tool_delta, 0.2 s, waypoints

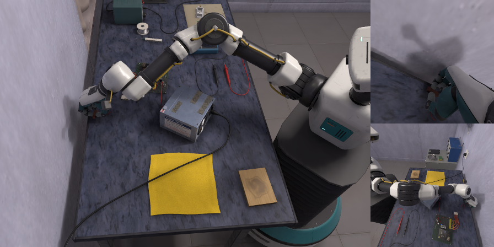R -268 853 663, 0 100 0, -100 0 8, 1, tips 18 34 106, 19 56 108, 6 44 65, -10 41 58, -21 40 53. Camera 869, 5 80 60, 100 -6 0

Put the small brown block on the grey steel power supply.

R500499485500500500499t500503498i501496498m500500500r500500499l500500500
